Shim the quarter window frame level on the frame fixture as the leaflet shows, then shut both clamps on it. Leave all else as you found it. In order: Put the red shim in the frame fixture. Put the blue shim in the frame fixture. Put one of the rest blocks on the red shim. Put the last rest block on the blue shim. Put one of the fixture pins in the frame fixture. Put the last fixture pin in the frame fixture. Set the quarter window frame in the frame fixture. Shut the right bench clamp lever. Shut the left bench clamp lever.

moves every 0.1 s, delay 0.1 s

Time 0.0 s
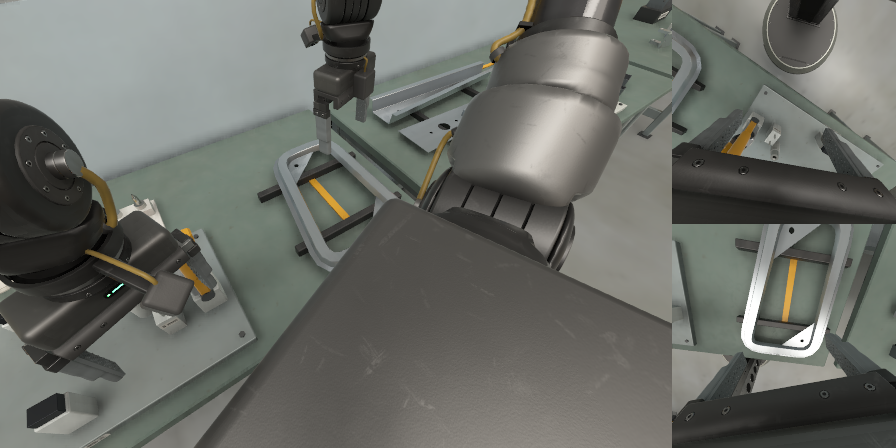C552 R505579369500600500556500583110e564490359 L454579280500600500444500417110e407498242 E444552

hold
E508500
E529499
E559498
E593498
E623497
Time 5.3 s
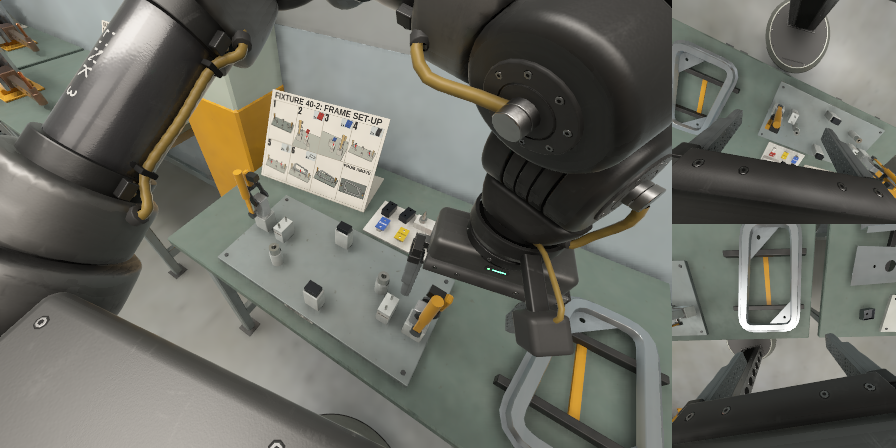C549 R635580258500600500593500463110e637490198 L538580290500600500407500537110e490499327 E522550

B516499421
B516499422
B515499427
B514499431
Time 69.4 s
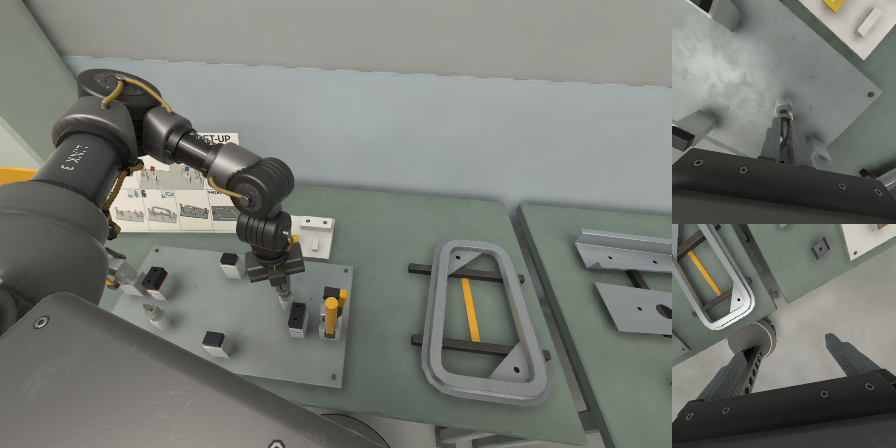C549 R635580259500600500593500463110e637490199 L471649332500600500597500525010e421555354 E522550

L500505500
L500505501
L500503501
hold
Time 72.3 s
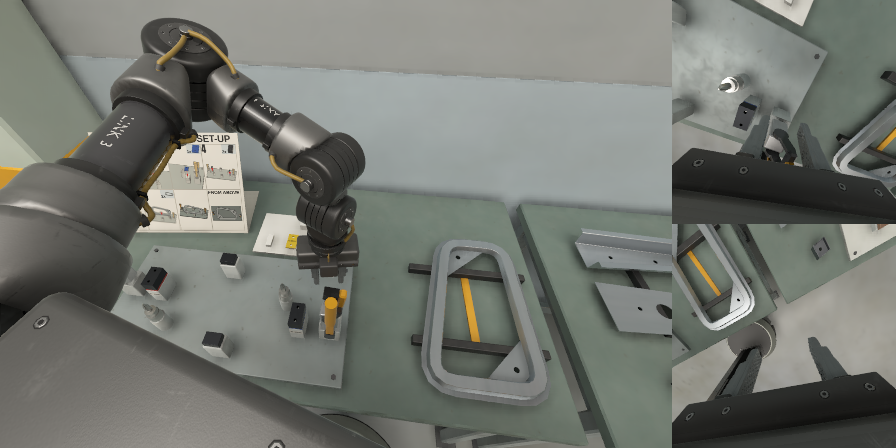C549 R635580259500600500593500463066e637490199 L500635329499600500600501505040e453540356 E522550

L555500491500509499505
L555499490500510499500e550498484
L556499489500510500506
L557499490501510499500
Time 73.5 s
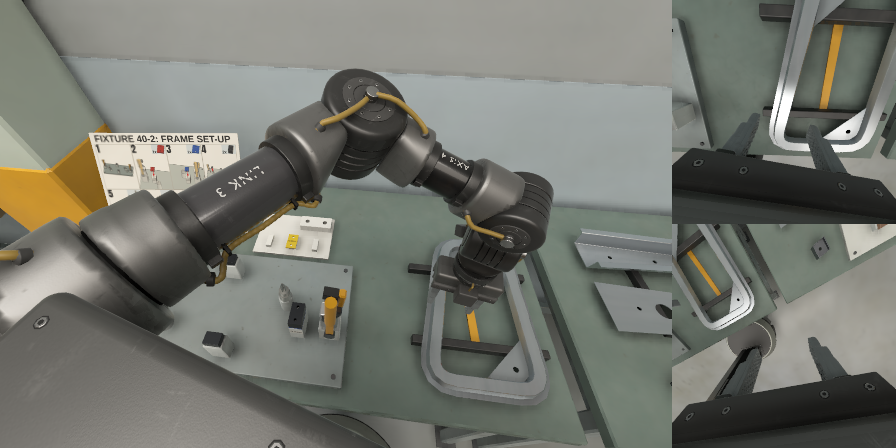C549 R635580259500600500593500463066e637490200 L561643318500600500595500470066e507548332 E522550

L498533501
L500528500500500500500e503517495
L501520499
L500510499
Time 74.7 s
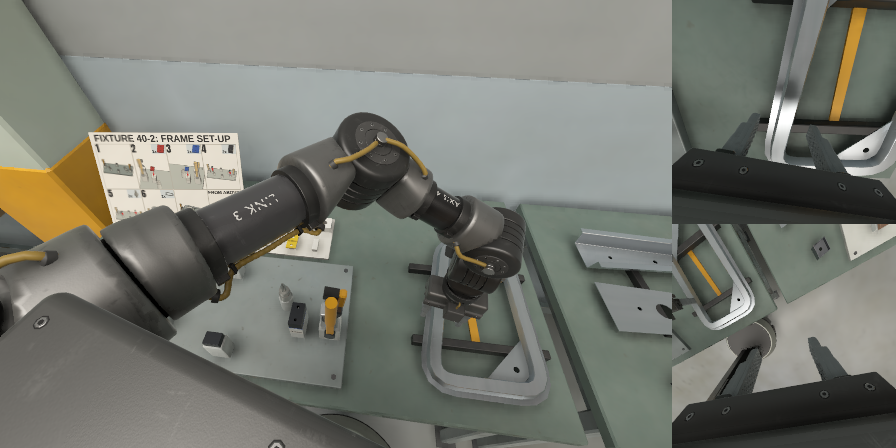C549 R635580259499600500593501463066e638491199 L561658318500600500595500470066e509558329 E522550

R511506498505496503500
R515509498506495504500
R517512498507494504500e510523481
R518516497508493504500e510526480
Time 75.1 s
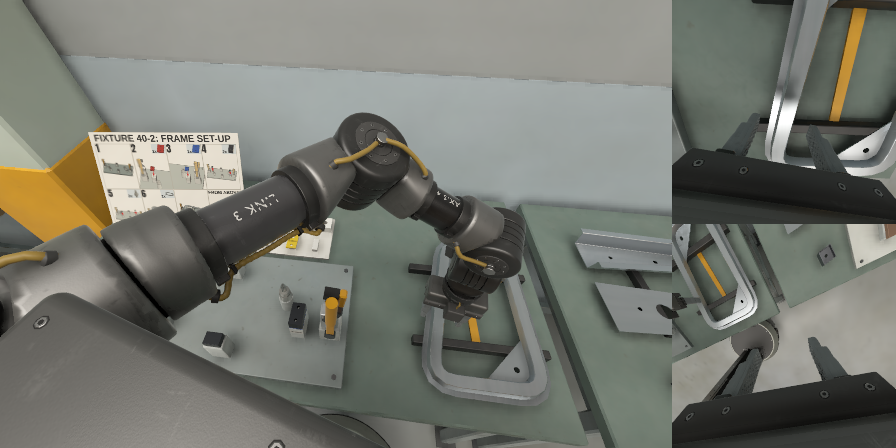C549 R640583258495600507595507469066e641497193 L561659318500600500595500470066e510558329 E522550

R519520498509491505500e512533479
R519525499510489505500e514539480
R518530500510487505500e515545483
R515536502511485504500e515550486
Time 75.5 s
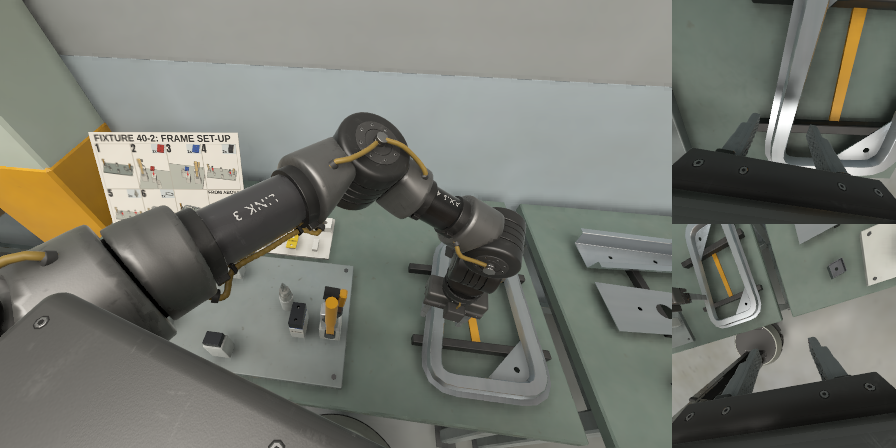C549 R648590258486597518597517482066e646510185 L561658318500600500595500470066e510558329 E522550

R512542506512483504500e514554490
R507548510512481503500e514559497
R502552514512479502500e512560506
R495556520513476501500e511561514
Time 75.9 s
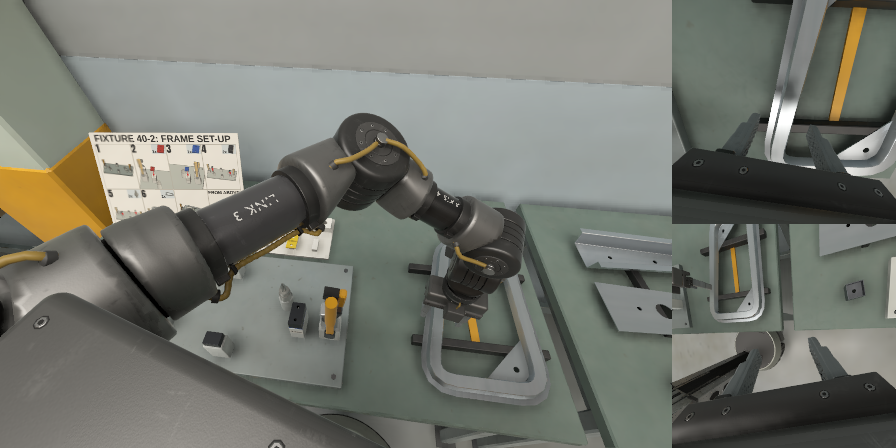C549 R653607260474592529597524509066e652532181 L561659318500600500595500470066e509558330 E522550

R488558526513473500500
R481558532513470499500e506558530
R474558535513468498500e505556540
R469555541514465496500e502550548
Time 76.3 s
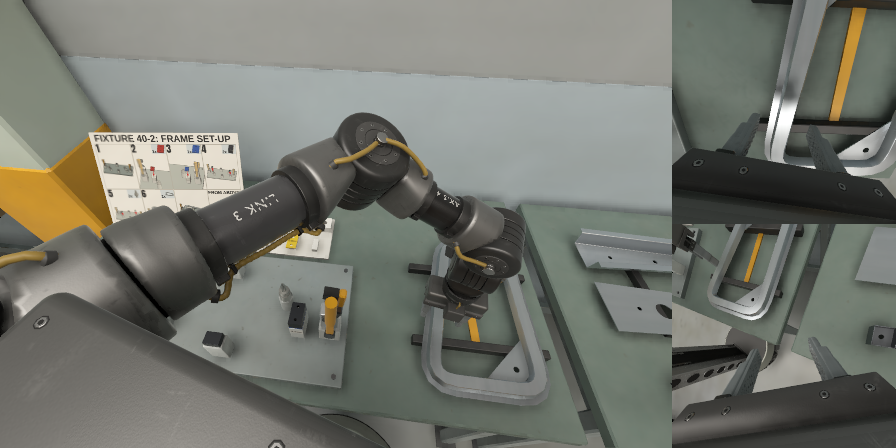C549 R648631270461586533585521548066e655557190 L561658318500600500595500470066e509558330 E522550

R464552544514463494500e499543555
R461546545514461492500e496535560
R460540546514460491500e493528564
R462534544514459490500e490520567
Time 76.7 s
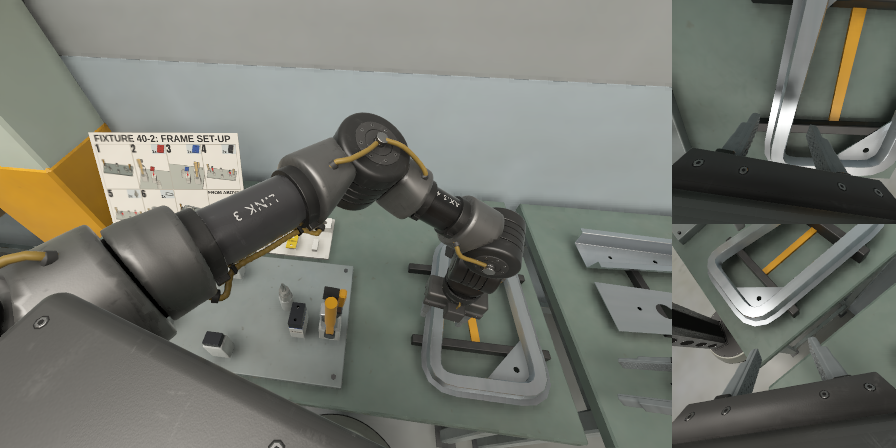C549 R634652287451583526550503586066e655576212 L561659318500600500595500470066e509558329 E522550

R465528543513458488500e486513567
R470521541513458487500e484504566
R476516540512458486500e481498564
R482510538511459486500e479492561
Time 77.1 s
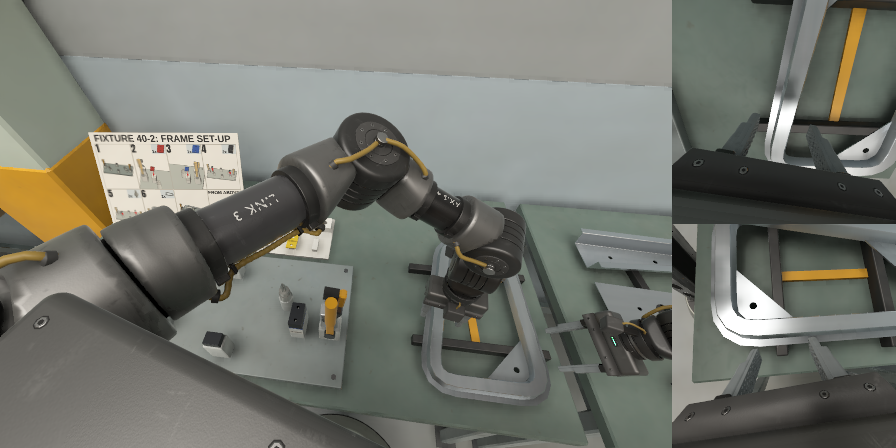C549 R620665304452587513492481598066e650581239 L561659318500600500595500470066e509558329 E522550

R487505537510459485500e477486558
R493500535509461485500e476483553
R498496534508464485500e476481546
R502492532507467485500
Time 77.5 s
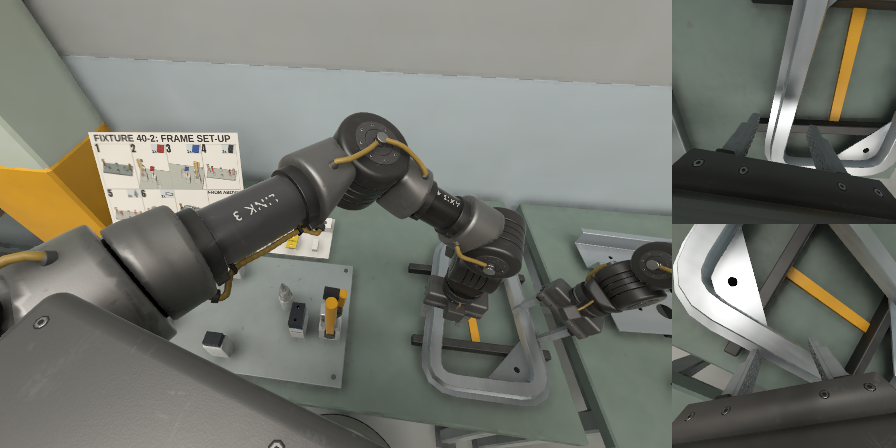C549 R614667320466594502436476573066e640577263 L561658318500600500595500470066e509558329 E522550

R505490529506470485500
R506488527504474486500
R507487524503477488500
R507486522502481490500
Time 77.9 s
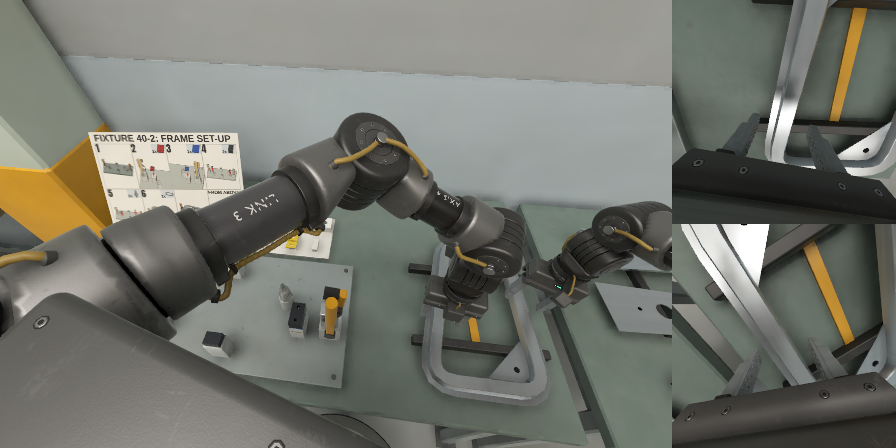C549 R616664332485599499408487537066e631569278 L561658318500600500595500470066e509558329 E522550

R506488517502485491500
R505490513501489493500
R503494508501493495500
R502496504
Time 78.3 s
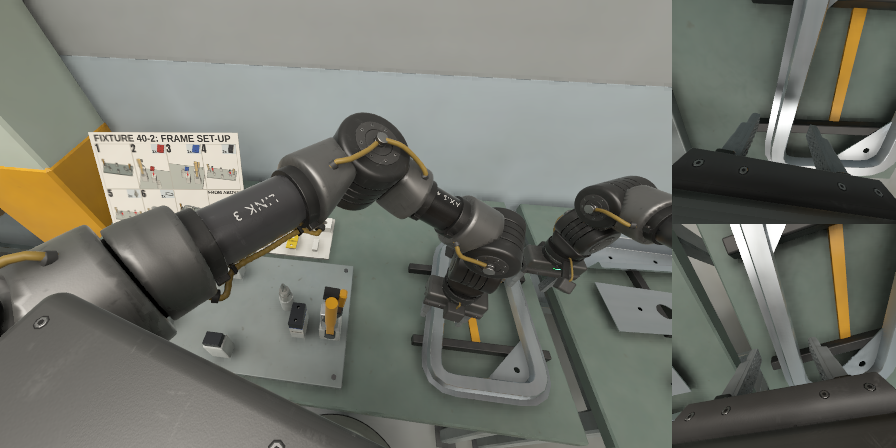C549 R619659339498600499401498515066e625564285 L561658318500600500595500470066e510558329 E522550

R501499501500499499500
hold
hold
hold
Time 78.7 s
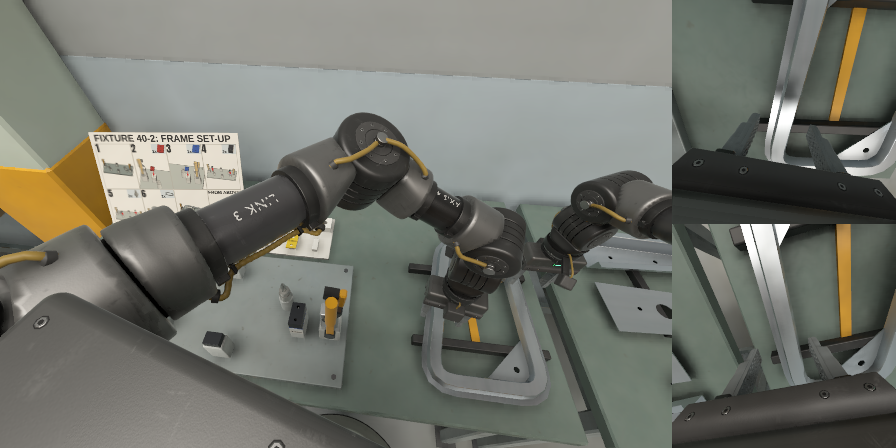C549 R619658341500600500401500512066e624563286 L561658318500600500595500470066e509558329 E522550

R499509499 L500508500
R498517499 L500517500
R498521500 L499521499
R498519502 L499518500e497521498
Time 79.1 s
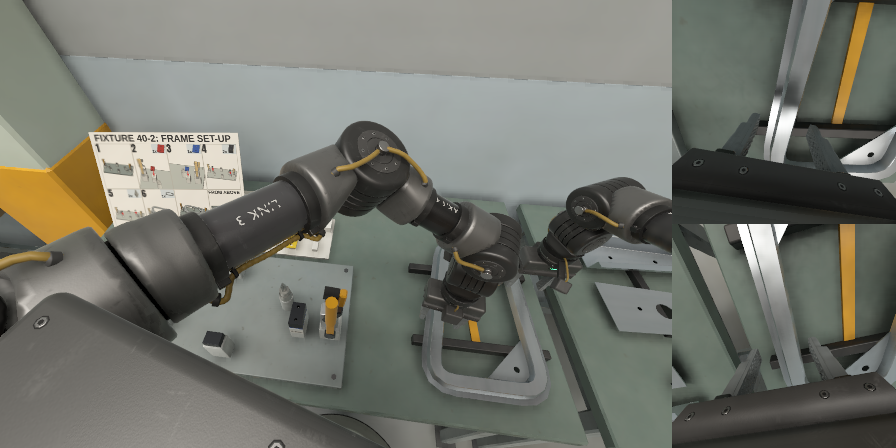C549 R619662340500600500401500512066e623565286 L561663318500600500595500470066e510561329 E522550

R499518501501500500500 L499516500
R499517500 L499516499
R500516499 L500515499
R501513500 L501513498
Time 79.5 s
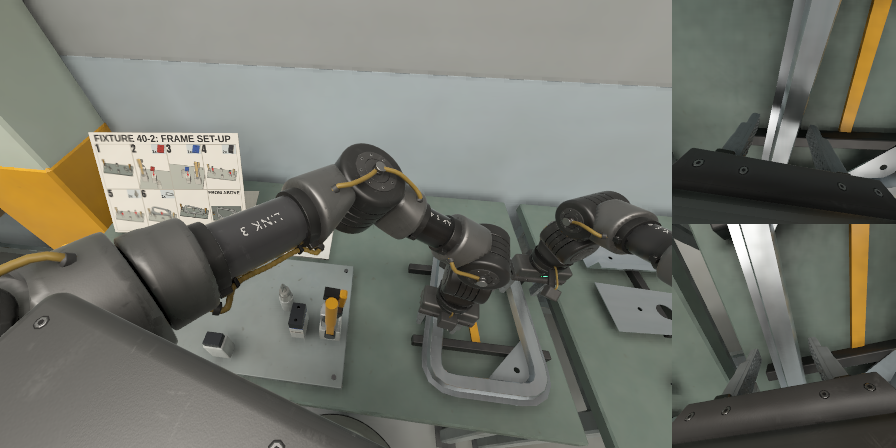C549 R618669340500600500401500512066e621571287 L561669318500600500595500470066e510568327 E522550

R501509499 L500508499
hold
hold
hold
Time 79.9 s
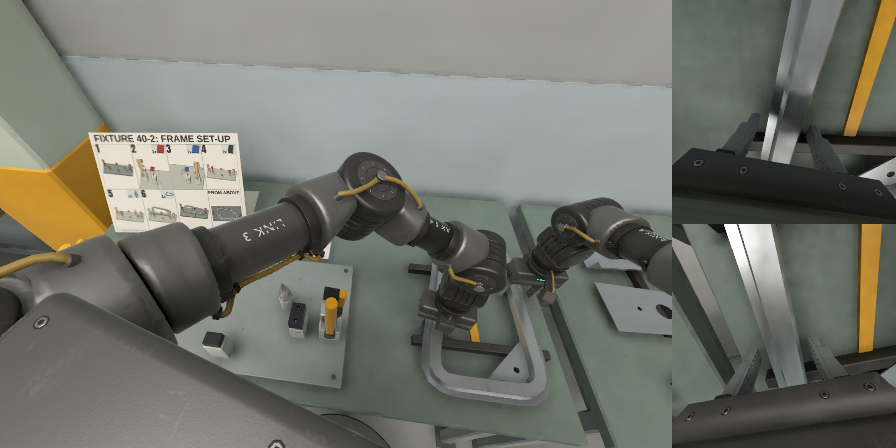C549 R619673340500600500401500512066e619573287 L561673317500600500595500470066e510571326 E522550

R500499500500500500460 L500499500500500500460
R500500500500500500460 L500500500500500500460
R500500501500499500460 L500500500500500500460
R499500500500499500460 L500500500500500500460
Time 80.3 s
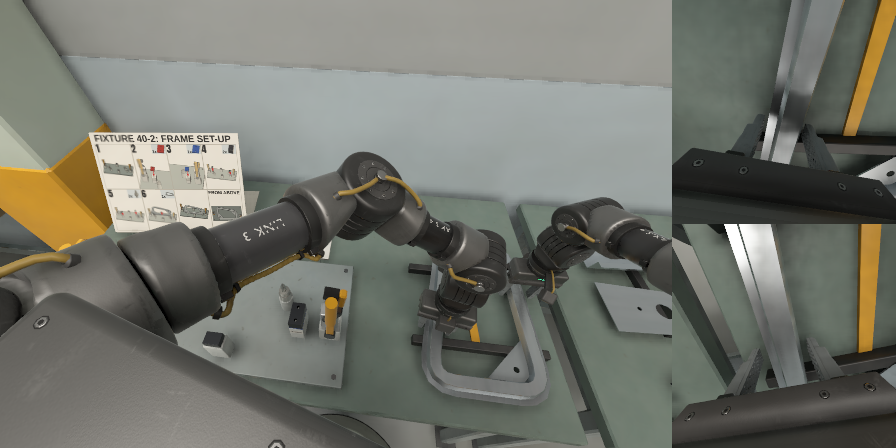C549 R619673340500600500401500512054e619573287 L561673317500600500595500470046e510571326 E522550

R499499500500500500460 L500500500500500500460
R500499500500500500490 L500500500500500500490
R499494500500500500490 L500495500500500500490
R499486500500500500490 L500487500500500500490
R499477499500501500500 L500479501
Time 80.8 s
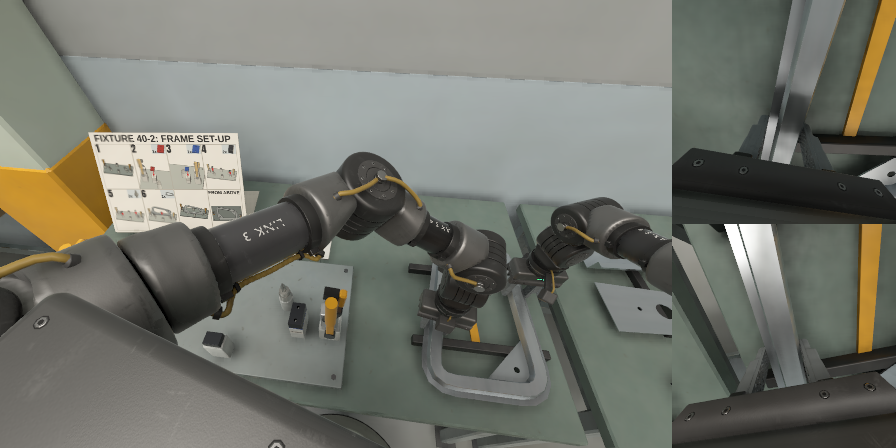C549 R618673340500600500401500511043e619573287 L561672317500600500595500470042e510570326 E522550

R499472497500502500500 L499474500500501500500
R499469494500505501500 L496470503500505500500
R501463489500510501500e520477490 L495465508499510500500
R502460485500515501500e523474486 L495460514499515500500
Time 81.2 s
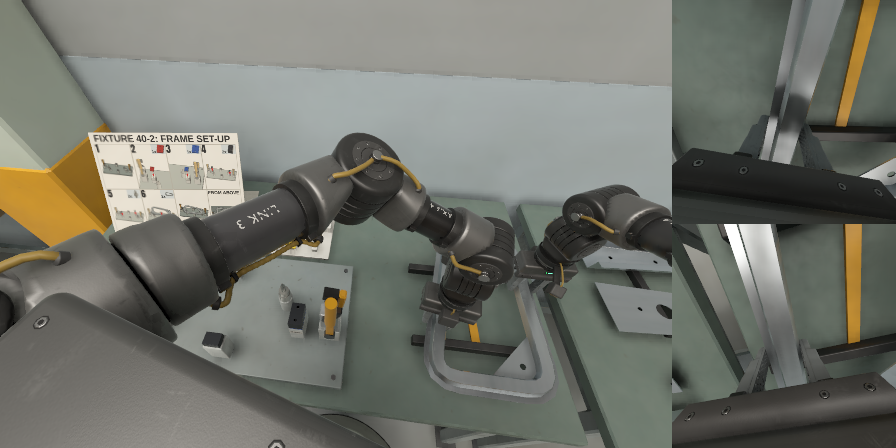C549 R618663339501600501401501514043e624567285 L560663318500600500594500467042e508564329 E522550

R501457481500517501500e524468483 L494456516499517500500
R499456479500518501500e522465482 L494455517500518500500
R499454479500519501500e519458483 L495455518500519499500
R498454479500519501500e516458482 L497456519500519499500
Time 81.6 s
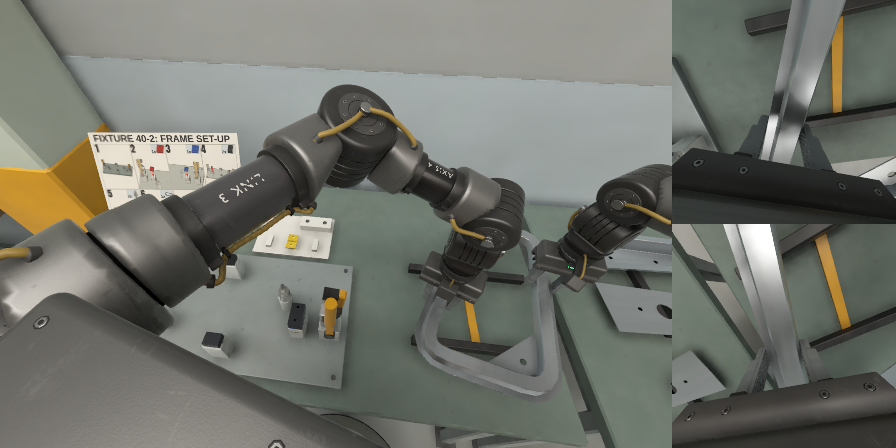C550 R619647332501600500407501537043e633554278 L557647325499600500584501447042e504549334 E522550

R497454479500519501500e513460482 L498456520500519499500
R495456479500519501500e510461482 L499457520499519499500
R493456480500519501500e507461483 L500457521499519499500
R489460482500518501500e504466485 L499461521500518499500
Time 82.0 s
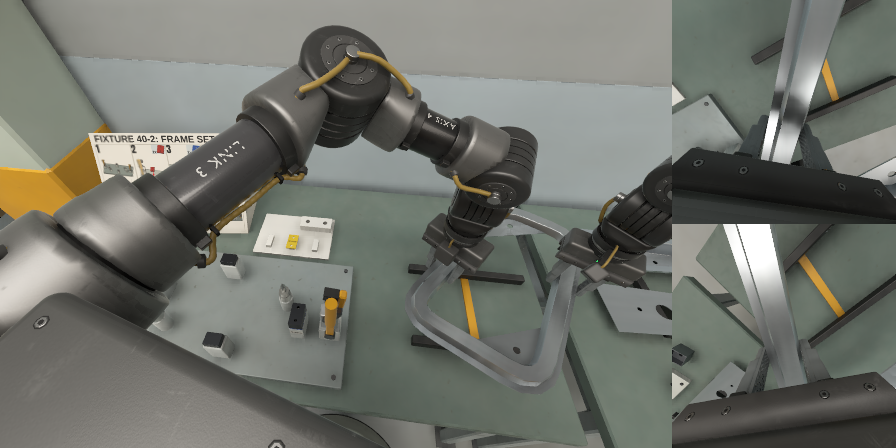C549 R618630324501600500421501561043e639539271 L557630333499600500567500425042e501535336 E522550

R484463483501518501500e501467487 L496464523500518499500
R477470484500518501500e499476492 L491471524500518500500
R470475487500518501500e494476498 L486477525500518500500
R462482490500518501500e489479505 L481484526500518500500
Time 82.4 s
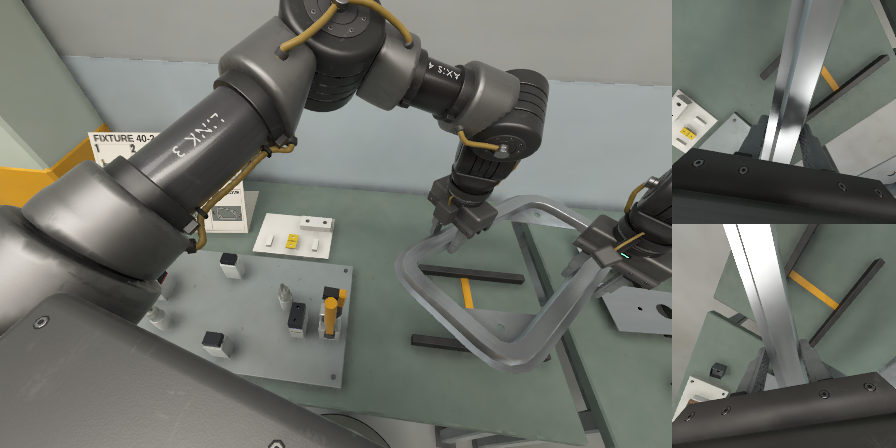C549 R612616317501600500440500580043e639526267 L556616343500600500544500410042e498524335 E522550

R456488492500518501500e485485512 L477489527500518500500
R451492494500518501500e483493518 L474494526500518500500
R447495494500518501500e479496523 L473497526501518500500
R445497495500518501500e475498526 L473498525501518500500
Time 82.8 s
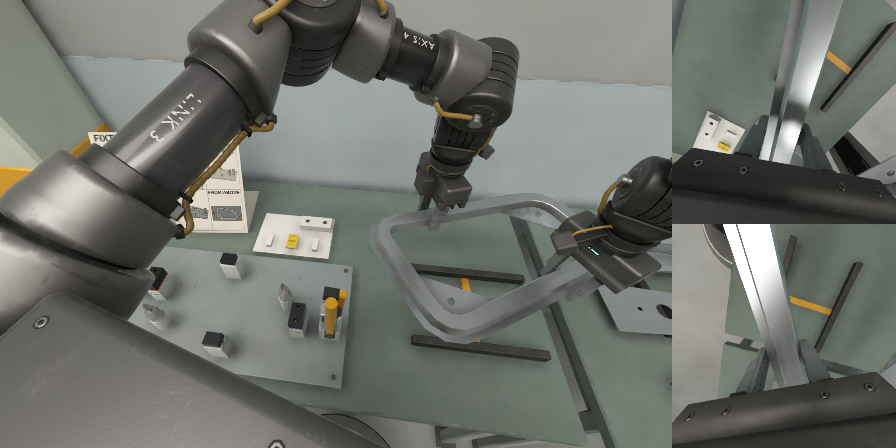C549 R596611313501600500463500593043e633520271 L548611353500600499519499402042e490519338 E522550

R444498495500518501500e471499528 L476498525501518501500
R443498497500518501500e466499530 L477498524500518501500
R442497499500518500500e461498531 L478498524501518500500
R444497501500517500500e459499529 L478499522501517500500e484502508
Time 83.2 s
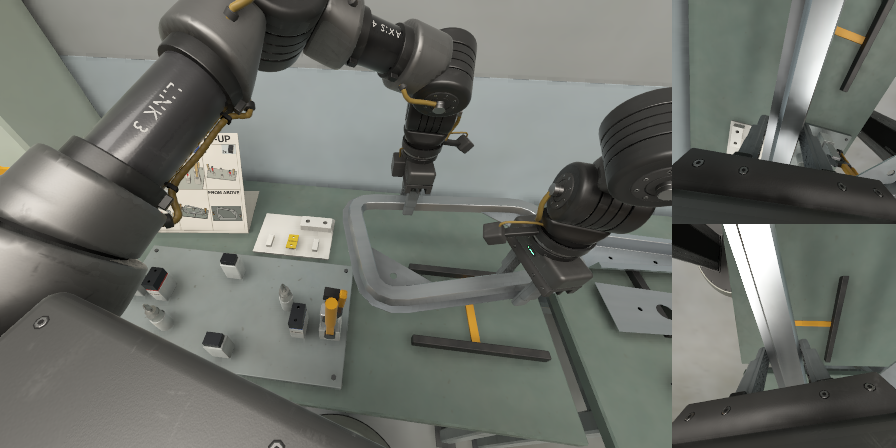C549 R574611312501600500490500599043e622519283 L538611363500600499491499400042e484517341 E522550

R446497503500516501500e460499526 L480498520501516500500e486504508
R455498503500513501500e466500520 L483498516501513500500e489504507
R468498502501509501500e475500513 L489497510501509500500e493502504
R482498499501505501500e486501507 L494498505501505501500
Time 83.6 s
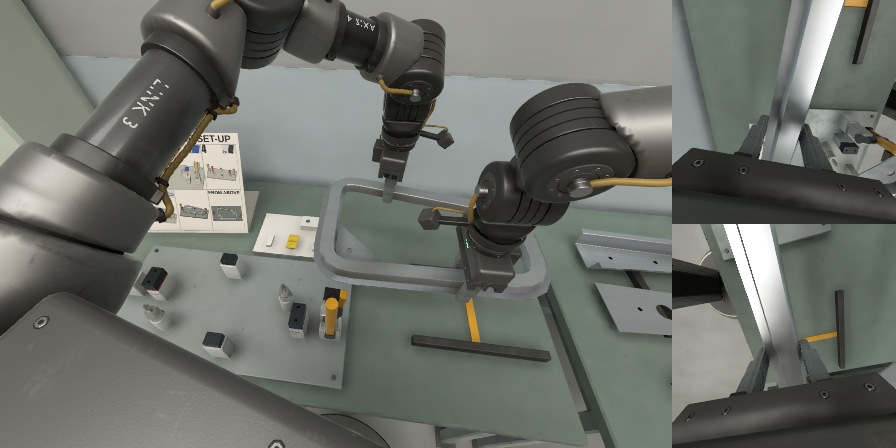C550 R553611313501600500513500599043e606519293 L531611371501600499468500405042e478517344 E522550

Re496500502
R499498498
hold
hold
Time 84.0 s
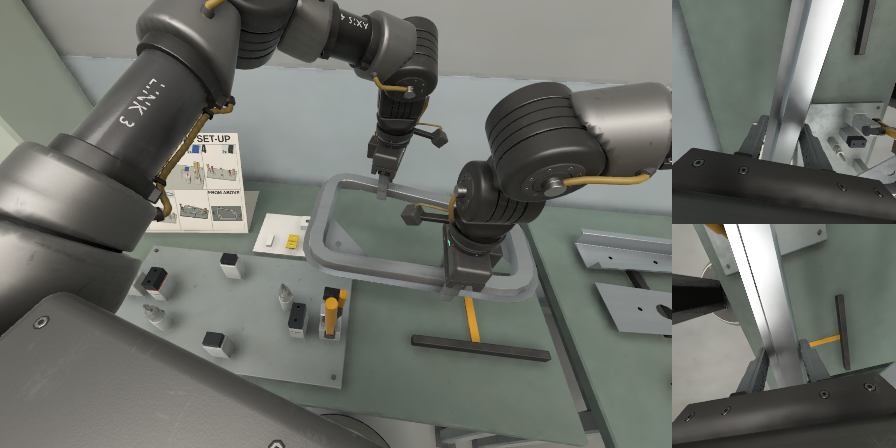C549 R548610313500600500518500598043e602520295 L529611372500600499464500407042e476518345 E522550

hold
B500500507
B499500518
B499500532
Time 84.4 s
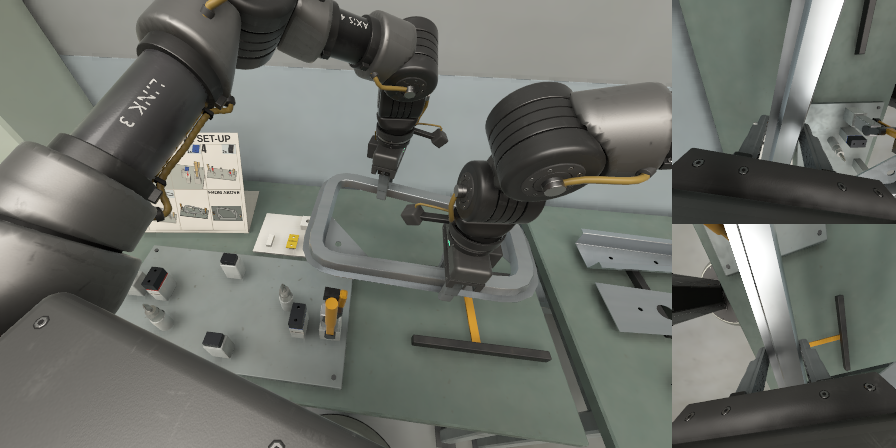C550 R548611313500600500518500598043e602520295 L529611372500600499464499407042e476518345 E522550

R497498499 L497498501 B499500544
B499500555
R496498500 B498500565
L498498500 B497500572
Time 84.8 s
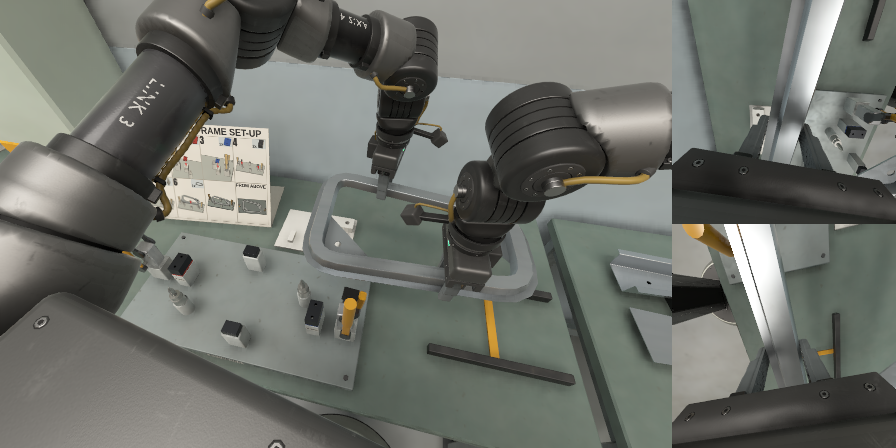C549 R548611313500600500518500598043e602520295 L528611373500600500464500407042e476517345 E522550

B497500576
R499497497500499500500 L499497499 B498500581
B498500581
B497500578
